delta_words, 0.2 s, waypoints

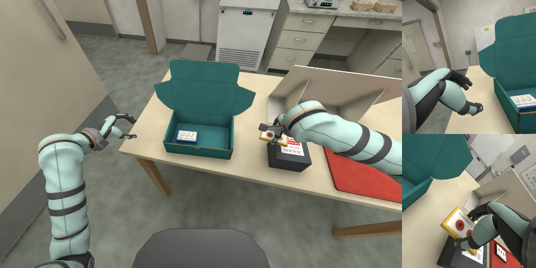R 251 423 307, 0 100 0, 37 0 93, 51, tips 13 8 105, 18 71 105, 4 71 105. L -234 411 327, 58 74 34, 21 27 -94, 44, tips 12 -11 104, 18 -68 105, 3 -68 105. Base. Head 0 45. Camera 1333, 0 81 59, 100 0 0

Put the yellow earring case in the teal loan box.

R left 50 away 14 ccw 4 close 15t501521497i499485498m500493499 L right 0 tipaway 0 open 1t500500500i500500500m500500500 B500500500
